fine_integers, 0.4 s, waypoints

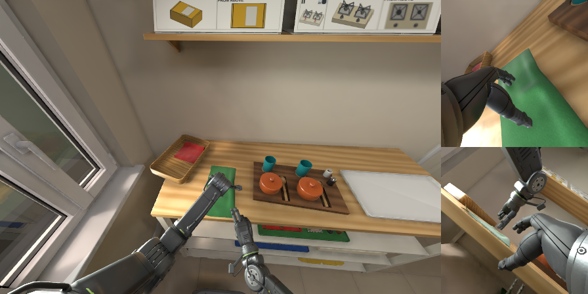R 404 -37 871, 78 26 -57, 55 18 82, 70, tips 12 -2 104, 20 81 105, 6 81 105, -9 34 56, -18 33 50. L 549 30 888, 2 0 -100, -99 -12 -2, 81, tips 12 8 104, 20 -87 105, 5 -84 106, -8 -34 55, -18 -33 50. Base. Head 4 42. Camera 136 5 1528, 74 5 -67, 7 -100 0
40409,-3721,87145,14030,19358,10065,6989,1223,-193,10438,2000,8052,10530,552,8060,10518,-865,3413,5579,-1814,3276,5043,54893,2957,88800,-23460,20696,-174,8060,1226,797,10378,1969,-8727,10461,473,-8433,10586,-803,-3370,5527,-1750,-3329,4991,0,0,0,698,7318

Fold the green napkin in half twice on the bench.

40386,-3666,87152,14025,19357,10060,6993,1229,-191,10441,1996,8071,10527,547,8079,10518,-866,3413,5594,-1800,3285,5044,51173,6697,93902,-18490,22475,-3904,7993,1223,655,10452,1970,-8461,10498,560,-8481,10505,-803,-3369,5533,-1737,-3330,5001,-1,-4,-5,701,7318
